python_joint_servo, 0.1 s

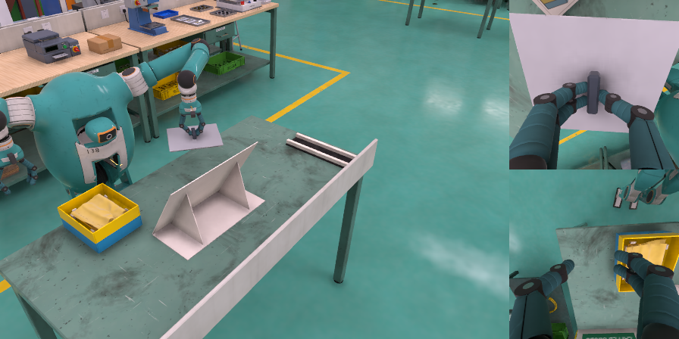R joints 128 103 -106 123 113 -91 -58, 321 -354 255, 0 0 -100, -17 99 0, 58, tips 0 -38 145, 12 37 147, -12 37 147. L joints 99 98 -82 130 -74 85 -67, 325 321 198, 2 2 -100, -48 -88 -2, 10, tips 0 12 144, 12 -14 146, -12 -14 146. Torso joints 487. Base. Camera 1618 -497 1052, -61 55 -57, 67 74 0
right.servo_j([2.237, 1.799, -1.848, 2.151, 1.979, -1.582, -1.013])
right.gripper.move(0.058)
right.move_thumb(0.000, -0.038, 0.145)
right.move_index(0.012, 0.037, 0.147)
right.move_middle(-0.012, 0.037, 0.147)
left.servo_j([1.724, 1.718, -1.424, 2.263, -1.284, 1.479, -1.172])
left.gripper.move(0.010)
left.move_thumb(0.000, 0.012, 0.144)
left.move_index(0.012, -0.014, 0.146)
left.move_middle(-0.012, -0.014, 0.146)
torso.move(0.487)
base.move(0.000, 0.000, 0.000)

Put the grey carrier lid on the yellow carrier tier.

right.servo_j([2.236, 1.800, -1.848, 2.150, 1.979, -1.581, -1.015])
right.gripper.move(0.059)
left.servo_j([1.740, 1.558, -1.384, 2.276, -1.280, 1.480, -1.097])
left.gripper.move(0.000)
left.move_thumb(0.000, -0.014, 0.129)
left.move_index(0.012, 0.007, 0.136)
left.move_middle(-0.012, 0.008, 0.136)
